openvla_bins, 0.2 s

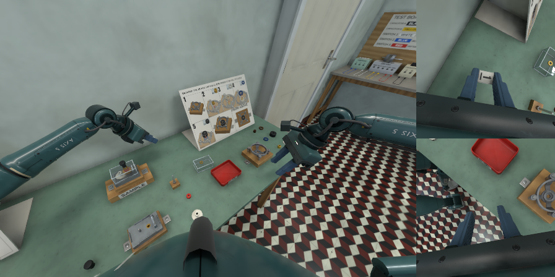R 238 94 475, -40 69 61, 4 -65 76, 42. L -239 1 595, 38 32 87, 77 42 -49, 26. Base. Camera 510, 0 -75 -66

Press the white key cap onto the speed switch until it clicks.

128 128 128 128 128 128 96 108 133 120 127 106 109 31 128 128 128
